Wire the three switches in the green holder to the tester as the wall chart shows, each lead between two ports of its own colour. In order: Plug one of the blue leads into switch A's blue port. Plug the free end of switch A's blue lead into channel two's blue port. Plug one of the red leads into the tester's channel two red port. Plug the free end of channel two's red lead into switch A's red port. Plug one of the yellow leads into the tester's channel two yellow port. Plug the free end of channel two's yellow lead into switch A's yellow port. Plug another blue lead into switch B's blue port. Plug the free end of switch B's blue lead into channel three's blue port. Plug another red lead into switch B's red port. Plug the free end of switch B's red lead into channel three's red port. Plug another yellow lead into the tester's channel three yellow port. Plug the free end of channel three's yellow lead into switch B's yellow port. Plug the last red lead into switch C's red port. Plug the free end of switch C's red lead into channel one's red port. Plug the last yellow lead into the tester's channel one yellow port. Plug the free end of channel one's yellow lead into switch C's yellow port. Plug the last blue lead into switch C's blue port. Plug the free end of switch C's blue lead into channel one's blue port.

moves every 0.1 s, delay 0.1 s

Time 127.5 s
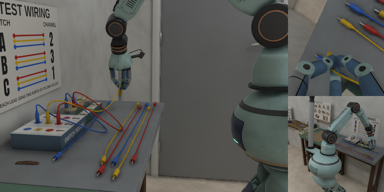C512 R480555545505593537487537408000t500494647i504504649m494502649e529433491

R499526491501500500500
R499520490
R499516489
R498513488
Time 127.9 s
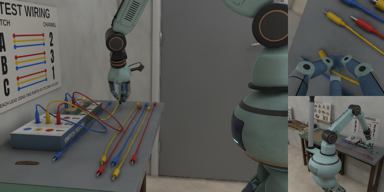C512 R479566541505592538487538409000t500494647i504504649m494502649e524439492

R499511488
R499508489
R499505491
R499503494
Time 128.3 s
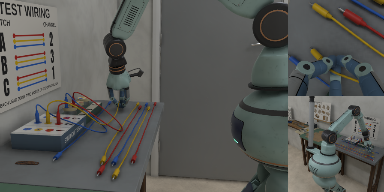C512 R479570536505592538487538409000t500494647i504504649m494502649e521442490

R499502497
hold
hold
hold
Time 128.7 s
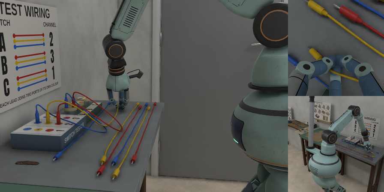C512 R478571535505592538487538409000t500494647i504504649m494502649e521442490

hold
hold
R499501500
hold
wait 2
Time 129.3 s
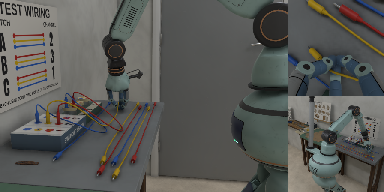C512 R478571535505592538487538409000t500494647i504504649m494502649e520442490

Rt500513492i481487485m521489485
Rt500501496i494495492m508497492
Rt500487499i510504497m492506497
Rt500486499i515507498m487509498
Rt500486501i514507500
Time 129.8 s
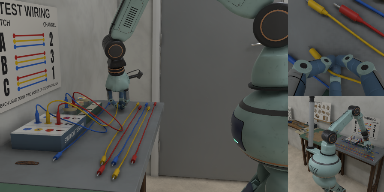C512 R478571535505592538487538409000t500491645i506504646m493503647e520442490

hold
hold
hold
R500499500
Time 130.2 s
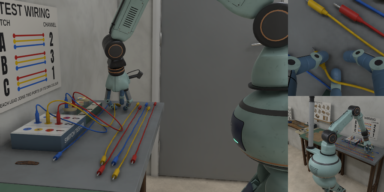C512 R478571535505592538487538409028t500478646i519511646m481511647e520442490

R500497500
R500494500
R500492499
R501488502495500500500
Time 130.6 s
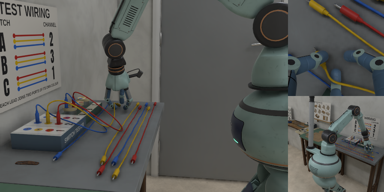C512 R478570535505592538487538409029t500477646i520511647m480511647e521441489

R502483507486500501500
R502480512479500503500
R502481512477500504500
R501486508482500503500
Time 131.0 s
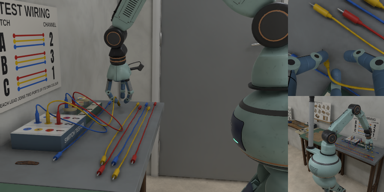C512 R479563537504598522486522403029t500477646i520511647m480511647e526437494

R499493503491500502500
hold
hold
hold
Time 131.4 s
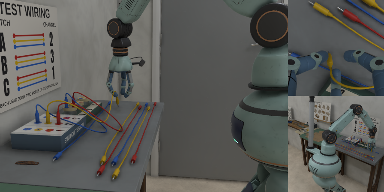C512 R479560538500600505486505401029t500477646i520511647m480511647e529437498

hold
hold
hold
hold
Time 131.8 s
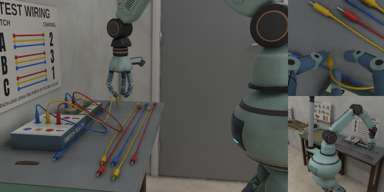C512 R479560538500600505486505401029t500477646i520511647m480511647e529437498

R500505499
R500510497
R499512493
R498512490
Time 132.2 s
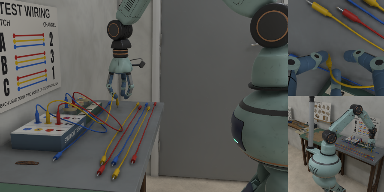C512 R479562538500600505486505401029t500477646i520511647m480511647e528438499

R499512488
R500511487
R500509489
R501506492
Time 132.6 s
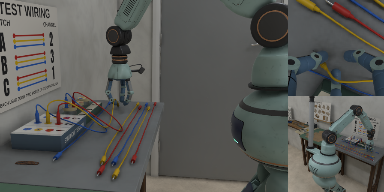C512 R478567533501600505486505401029t500477646i520511647m480511647e526439497

hold
hold
hold
R504500502t500488500i510506500m490506500
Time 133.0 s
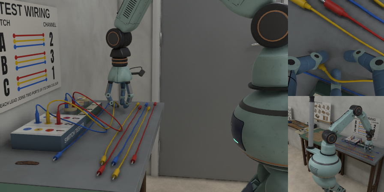C512 R479569531501600505486505401029t500477646i520511647m480511647e526440497

R509500504t500476500i520512500m479512500
R511500505t500472500i524514500m476514500
R510499504t500481500
R504494502
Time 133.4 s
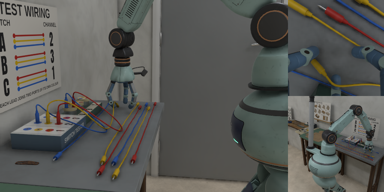C512 R482569532500600505486505401068t500457647i536520647m464520647e527439498

R498488501
R493481503
R490477506
R490479507
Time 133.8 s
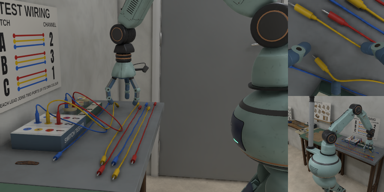C512 R482564533500600505486505401087t500448647i545526647m455526647e529436497

R493485505
R496492503
hold
R500500500
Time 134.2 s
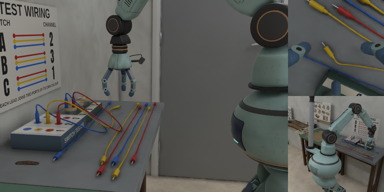C512 R478557535500600505486505401088t500448647i545526647m455526647e530434496

hold
R500499500
R499495500500505500500
R496491501500510500500
R492493501500516500500
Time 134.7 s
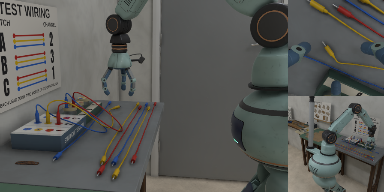C512 R478556535501600505483505402088t500448647i545526647m455526647e530434496

R488499500500520500500
R486508500499521500500
R487514501499520500500
R492516501500516500500
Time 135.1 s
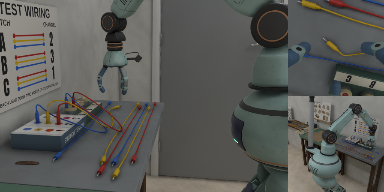C512 R474555535502600504457505410088t500448647i545526647m455526647e528437497

R497514500500510500500
R499509500500505500500
hold
hold
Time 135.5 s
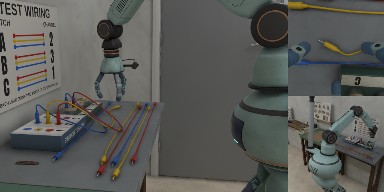C512 R472561536503600504442505419088t500448647i545526647m455526647e525441498

hold
Rt500512500i493496500m508496500
Ri496498502m504498502
Rt500511500
Ri496498502m503498502
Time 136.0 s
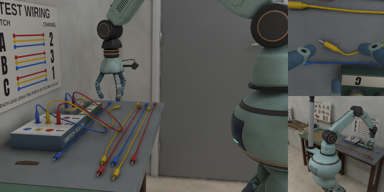C512 R472561536503600504442505419075t500458647i541524648m459524648e525441498

Ri496498502m504497502
Ri495497501m505497501
Ri495497501m506497501
Ri494496500m507496500
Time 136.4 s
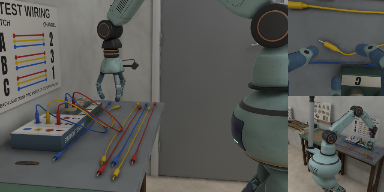C512 R472561536503600504442505419067t500461647i537522650m463521650e525441498

Ri494496500m507496500
Ri494496500m507496500
Ri494497500m507496500
Ri494497500m507496499
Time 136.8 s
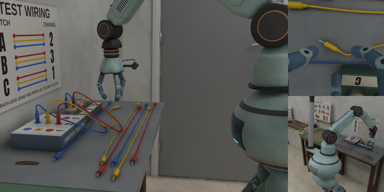C512 R472561536503600504442505419056t500461647i530517650m471517650e525441498

R500502500i493497500m507496499
R500510500500501500500i493496499m507496499
R499517500i493496499m507496499
R499519500i493496499m507496499
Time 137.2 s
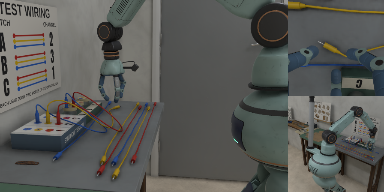C512 R472564536503600504441505419044t500461647i523513649m479512649e524443498

R500516501i493496498m507496498
R501513500i493496498m506496498
R500510500i494496498
R500507499
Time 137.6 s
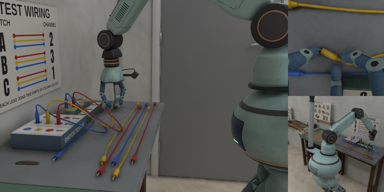C512 R472571536503600504441505419032t500461647i515509647m487508647e522447500

R500504499
hold
R500501500
Rt500500499
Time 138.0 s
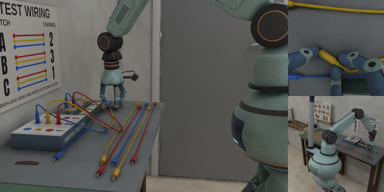C512 R472572535503600504441505419029t500461647i512507647m488507647e521448500

hold
R500500500500500501500t500500499
Ri496498500m504498500
hold
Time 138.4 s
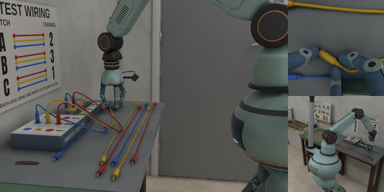C512 R472572536502600504441505419029t500461646i512507647m488507647e521448500

Rt500500501i496498500m504498500
Ri497498500m503498500
Rm502499500
Ri497499499m502499499
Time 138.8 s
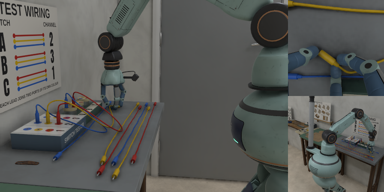C512 R472572536502600504441505419023t500460647i509505647m492505647e521448500

Rt500501500i496498499m504499499
Ri495498498m505498498
Ri495497498m505498498
Rt500502499
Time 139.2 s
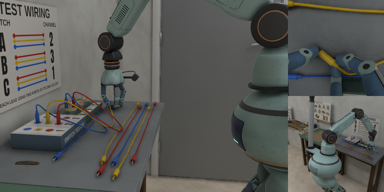C512 R472572536502600504441505419019t500461647i506504647m494504646e521448500

Ri499499499m501499499
Rt500503499i501500500m499500500
Ri501501500
Ri502501500m498501500
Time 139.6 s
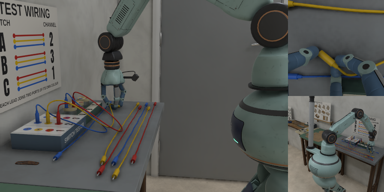C512 R472572536502600504441505419019t500461646i506503646m494503646e521448500

R502499503501500499500i502501500m498501501
R506497509504500497500
R509496513508500494500t500500501i500500501
R510495513514500490500t500498501i499499500m501500500
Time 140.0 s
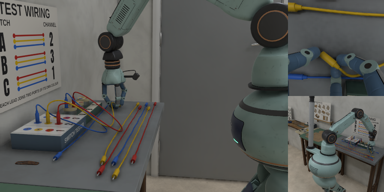C512 R473571538506600508442510419021t500463646i508505647m492505647e521447500

R498501497498500502500t500497501
Rm501499499
hold
hold
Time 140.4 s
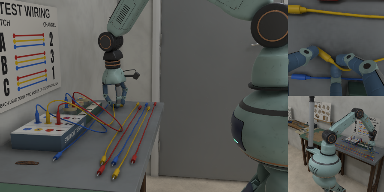C512 R474571538505599508442510419022t500461647i507504647m492504647e522447500

hold
Rt500501499
R502500504504500496500m501500500
R506498510512500490500t500502499
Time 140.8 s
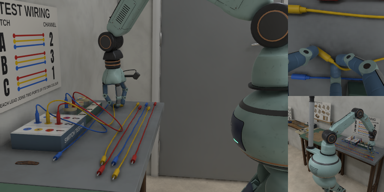C512 R474571539506599509442511420021t500461646i507504647m492504647e522447500

R507497511519500485500t500501500
R506497508524500483500t500499501
R502499504527500481500
R499499500528500481500
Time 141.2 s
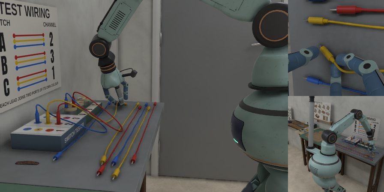C512 R477570543527589536448545428021t500461646i507504647m493504647e517451495

R497501497528500481500
R496502496528499481500
R497502497522499485500
R498501498511500492500
